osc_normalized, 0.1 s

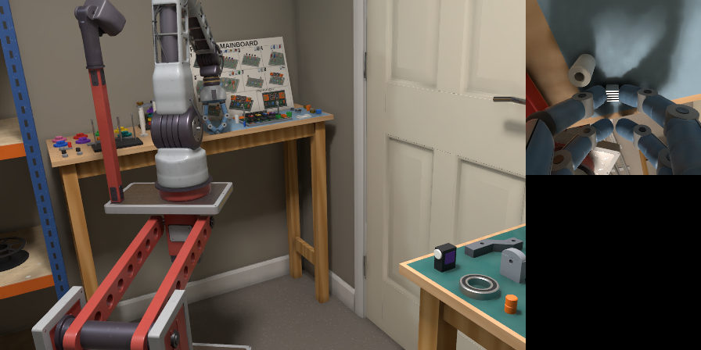R 636 -31 869, -14 -5 -99, 35 -94 0, 10, tips 18 -13 147, 18 13 147, -18 9 147, -18 -8 147. Base. Camera -1076 -506 1272, 93 17 -32, 16 -98 -6

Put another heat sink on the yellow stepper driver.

[0.000, 0.000, 0.000, 0.000, 0.000, 0.000, 1.00, 0.000, 0.008, 0.001, 0.000, -0.011, -0.002, 0.000, 0.000, 0.000, 0.000, 0.000, 0.000, 0.000, 0.000, 0.000]
